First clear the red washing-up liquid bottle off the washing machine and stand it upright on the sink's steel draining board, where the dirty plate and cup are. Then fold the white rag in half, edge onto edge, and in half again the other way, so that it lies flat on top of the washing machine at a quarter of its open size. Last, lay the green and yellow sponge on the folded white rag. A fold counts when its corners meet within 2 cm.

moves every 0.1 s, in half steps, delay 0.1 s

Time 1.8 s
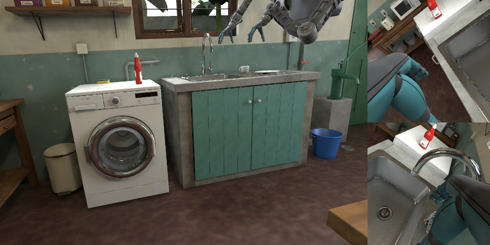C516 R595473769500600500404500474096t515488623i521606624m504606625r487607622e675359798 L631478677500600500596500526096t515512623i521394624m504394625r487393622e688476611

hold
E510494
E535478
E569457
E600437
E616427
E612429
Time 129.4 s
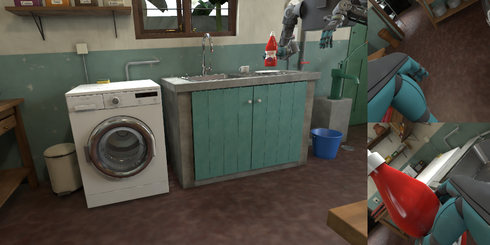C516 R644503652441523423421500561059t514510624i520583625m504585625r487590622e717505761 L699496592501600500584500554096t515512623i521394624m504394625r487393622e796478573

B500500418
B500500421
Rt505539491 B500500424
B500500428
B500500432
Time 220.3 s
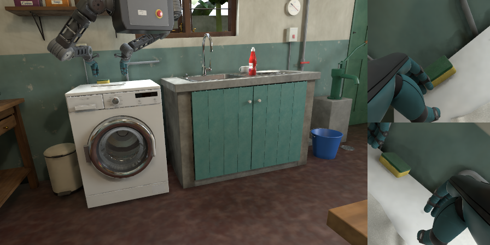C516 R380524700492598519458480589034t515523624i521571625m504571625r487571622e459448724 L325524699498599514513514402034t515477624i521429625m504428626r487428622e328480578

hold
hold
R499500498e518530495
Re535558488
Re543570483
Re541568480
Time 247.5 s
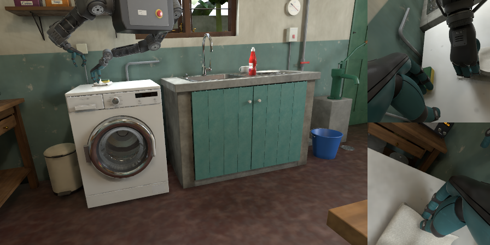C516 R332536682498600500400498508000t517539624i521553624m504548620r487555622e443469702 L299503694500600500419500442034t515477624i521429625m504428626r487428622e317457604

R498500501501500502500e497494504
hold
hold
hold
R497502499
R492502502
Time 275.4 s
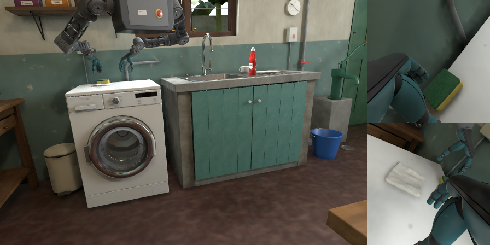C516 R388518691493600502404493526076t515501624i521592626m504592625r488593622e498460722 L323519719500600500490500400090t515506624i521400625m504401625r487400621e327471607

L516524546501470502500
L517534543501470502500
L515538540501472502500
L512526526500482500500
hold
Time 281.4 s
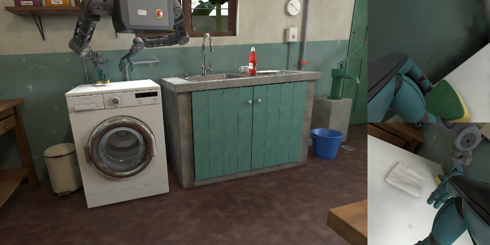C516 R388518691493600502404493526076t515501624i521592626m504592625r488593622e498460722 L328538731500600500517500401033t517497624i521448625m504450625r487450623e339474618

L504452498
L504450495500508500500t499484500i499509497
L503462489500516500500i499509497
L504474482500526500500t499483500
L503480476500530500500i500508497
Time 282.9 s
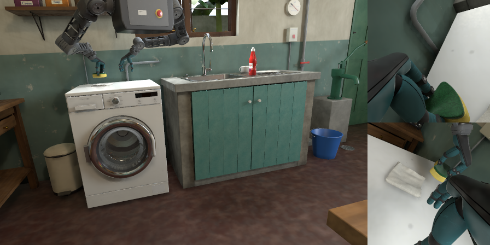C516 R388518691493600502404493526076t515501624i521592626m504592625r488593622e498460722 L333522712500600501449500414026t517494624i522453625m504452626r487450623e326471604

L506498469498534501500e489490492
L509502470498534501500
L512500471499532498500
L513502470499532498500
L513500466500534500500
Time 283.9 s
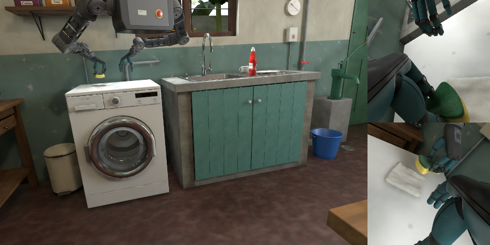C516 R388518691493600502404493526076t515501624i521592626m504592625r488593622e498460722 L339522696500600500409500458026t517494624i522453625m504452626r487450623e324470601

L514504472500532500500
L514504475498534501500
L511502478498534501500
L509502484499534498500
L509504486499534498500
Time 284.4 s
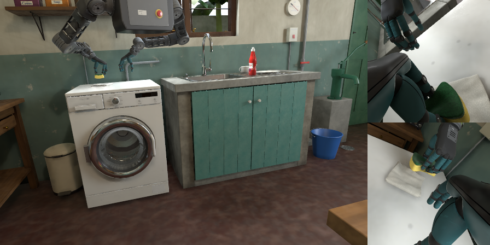C516 R388518691493600502404493526076t515501624i521592626m504592625r488593622e498460722 L342523690500600500401500487026t517494624i522453625m504452626r487450623e324469602

L506508490500532500500
L503524496500530500500
L502538499498526501500
L503530501498516501500
hold
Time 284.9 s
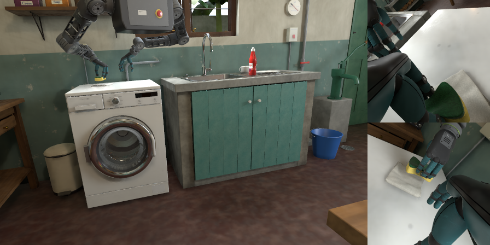C516 R388518691493600502404493526076t515501624i521592626m504592625r488593622e498460722 L343529689500600500401500511026t517494624i522453625m504452626r487450623e327469608

hold
hold
L493500490m501504498
L487502480t499485500i499497501m500496500r499495500
L483504477t498488500i500482503m500485501r500486501
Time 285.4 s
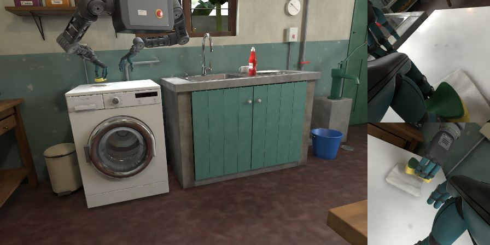C516 R388518691493600502404493526076t515501624i521592626m504592625r488593622e498460722 L341529687500600500401500511028t517493624i522451625m504450626r487448623e326469606

L487506480t498490500i500474501m500477500r500477500e488496482
Re499494503 L491506487i499478499m501482499r501477499
L491506491t499491500i499482496m501483497r502485497
L495510496t499491500i499490495m500489497r502492496
L499514498t499491499i499496496m500493497
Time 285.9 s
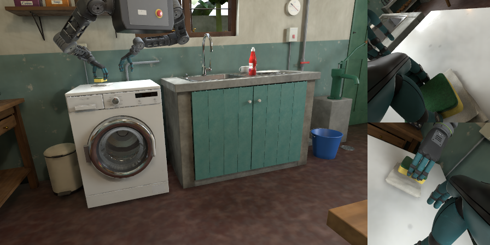C516 R388518691493600502404493525076t515501624i521592626m504592625r488593622e498460723 L339531683500600500401500511053t515486625i521417625m504419625r488419621e325469604

L502510499m500498498
Lt500492499i500502501m500500501r499505501
Lt501490499i501506503m500503502r499506502
Lt501489499i501507502m500504501
Li500507501m500504500
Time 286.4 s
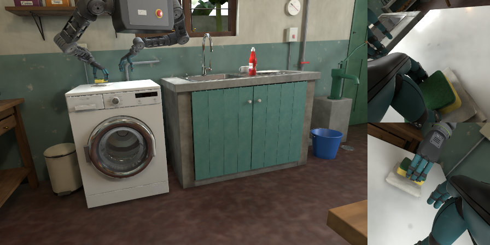C516 R388518691493600502404493526076t515501624i521592626m504592625r488593622e498460723 L339532683500600500401500511049t515481624i521418625m504417625r488420622e325469604

hold
Lr500503500
L500502500m500502500
L500508500r500503500
L500512500i500504500m500502500
L500514500r500503500
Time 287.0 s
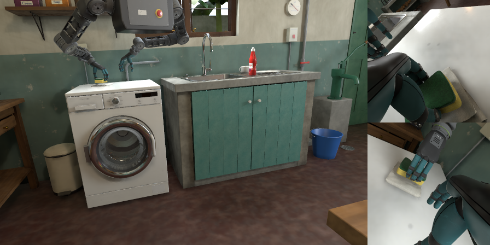C516 R388518691493600502404493526076t515501624i521592626m504592625r488593622e498460723 L339533683500600500401500511046t516480624i521419625m504419625r487421622e325470604

L500512500502498499500
L502512499t500493499
L500508500t500494499i500503500
hold
L500502500t499495499
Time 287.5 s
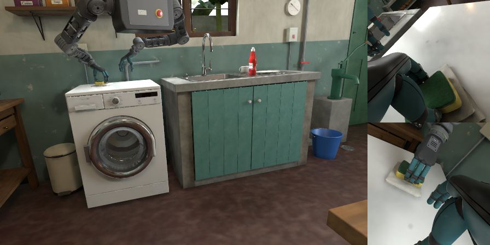C516 R388518691493600502404493526076t515501624i521592626m504592625r488593622e498460723 L339536683500600501401500510046t516480624i521419626m504419625r487421622e326470604

Lt499494499
Lt500493499
Lt500491499i500504500
hold
Lt500497500i500501500m500499500r500499500
Lt499511501i500491500m500491500r500490500
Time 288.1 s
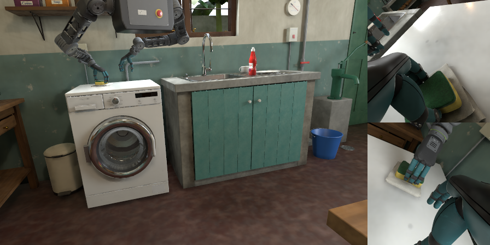C516 R388518691493600502404493526076t515501624i521592626m504592625r488593622e498460723 L339536683500600501401500510047t516481625i521419626m504419625r487421622e326470604

Lt499522500i500484500m500484500r500482500
Lt499521499i500485499m500485500r500483499
Lr500490499
Li500497500m500497500
Lt500501500
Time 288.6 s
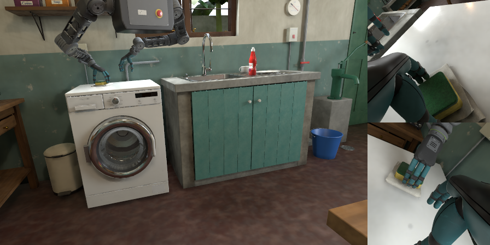C516 R388518691493600502404493526076t515501624i521592626m504592625r488593622e498460723 L339536683500600501401500510089t515505624i521401625m504401625r487401622e326470604

Li500501500
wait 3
L500484500
L500466500
L497450504500502500500
L498444505
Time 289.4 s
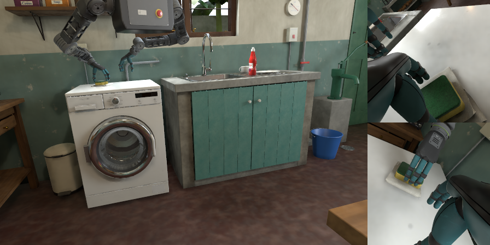C516 R388518691493600502404493525076t515501624i521592626m504592625r488593622e498460723 L339530683500600501401500511088t515505624i521402625m504401625r487401622e325469603

L499436507
L500434504498498501500
L495442503498488501500
L486452503500476500500
L472464504499470498500
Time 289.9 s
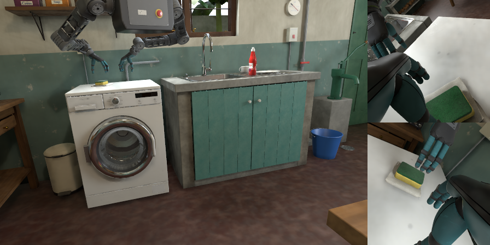C516 R388518691493600502404493526076t515501624i521592626m504592625r488593622e498460723 L338515685500600500400500503088t515505624i521402625m504401625r487401622e321465601

L460468506499470498500
L447470511500470500500
L436472512500470500500
L425478517500470500500
L419484523500470500500
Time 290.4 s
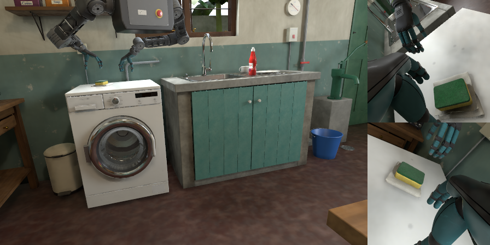C516 R388518691493600502404493526076t515501624i521592626m504592625r488593622e498460723 L323508687500600499403500476088t515505624i521402625m504401625r487401622e318462599

L410488523501470502500
L410492519501472502500
L439494510501482502500e492480511
L477498503
hold
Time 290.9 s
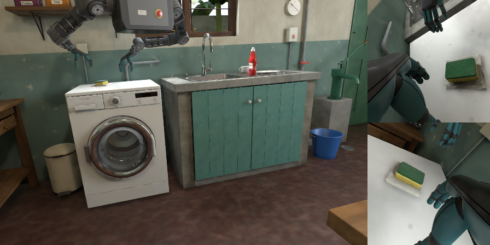C516 R388518691493600502404493526076t515501624i521592626m504592625r488593622e498460723 L306506691500600500409500458088t515505624i521402625m504401625r487401622e317457603

L502502499500500500500
hold
E498500
E487496
E464490
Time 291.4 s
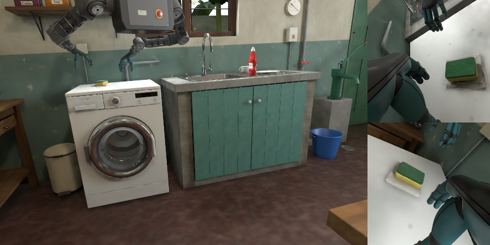C516 R388518691493600502404493526076t515501624i521592626m504592625r488593622e498460723 L307506691500600500409500458088t515505624i521402625m504401625r487401622e317457603

E434481
E403473
E376465
E354458
E338454
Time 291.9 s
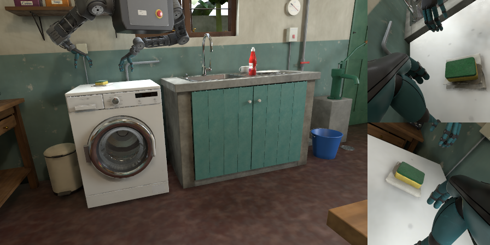C516 R388518691493600502404493526076t515501624i521592626m504592625r488593622e498460723 L307506691500600500409500458088t515505624i521402625m504401625r487401622e317457603

E331452
E332452
E342455
E360460
E384467
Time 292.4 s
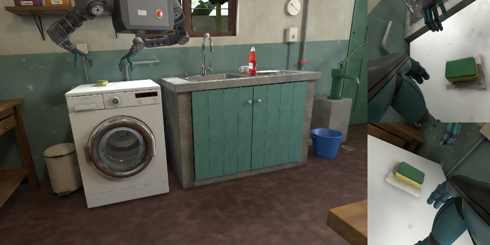C516 R388518691493600502404493526076t515501624i521592626m504592625r488593622e498460723 L307506691500600500409500458088t515505624i521402625m504401625r487401622e317457603

E414476
E448485
hold
hold
hold
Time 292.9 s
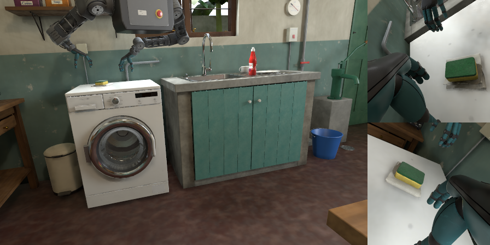C516 R388518691493600502404493526076t515501624i521592626m504592625r488593622e498460723 L307506691500600500409500458088t515505624i521402625m504401625r487401622e317457603

hold
hold
hold
hold
hold
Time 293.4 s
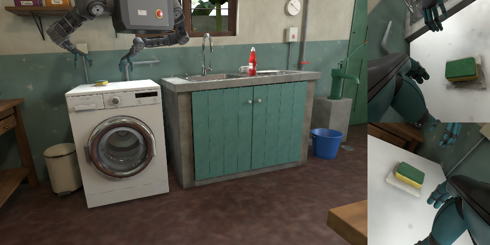C516 R388518691493600502404493526076t515501624i521592626m504592625r488593622e498460723 L307506691500600500409500458088t515505624i521402625m504401625r487401622e317457603

hold
hold
hold
hold
hold
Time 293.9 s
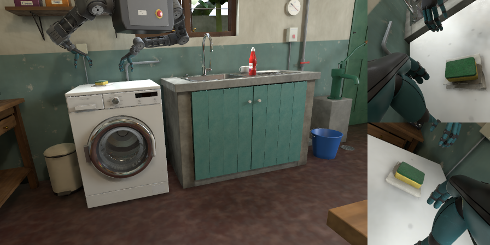C516 R388518691493600502404493526076t515501624i521592626m504592625r488593622e498460723 L307506691500600500409500458088t515505624i521402625m504401625r487401622e317457603

done
